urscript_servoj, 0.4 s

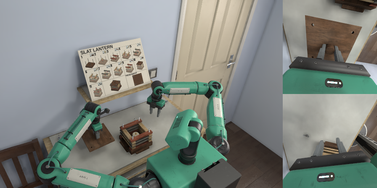R joints 114 41 -95 109 -70 94 -48, 521 -165 158, 0 0 -100, -90 -43 0, 43. L joints 102 51 -83 107 101 -99 -32, 553 242 141, 5 -5 -100, -100 1 -5, 29. Torso joints 533. Base. Camera -385 572 1139, 67 -46 -58, -54 -84 4
servoj([1.9951, 0.7214, -1.6644, 1.8970, -1.2148, 1.6422, -0.8364]) # right
rq_move(155) # right
servoj([1.7772, 0.8818, -1.4462, 1.8672, 1.7644, -1.7349, -0.5635]) # left
rq_move(188) # left
set_torso([0.533])
set_base([0.000, 0.000, 0.0000])

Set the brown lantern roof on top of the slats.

servoj([1.9485, 0.8714, -1.6729, 1.7997, -1.2986, 1.6831, -1.3081]) # right
rq_move(145) # right
servoj([1.8488, 0.6610, -1.4203, 1.8164, 1.8647, -1.8030, -0.3666]) # left
rq_move(254) # left
set_base([0.000, 0.000, -0.0003])
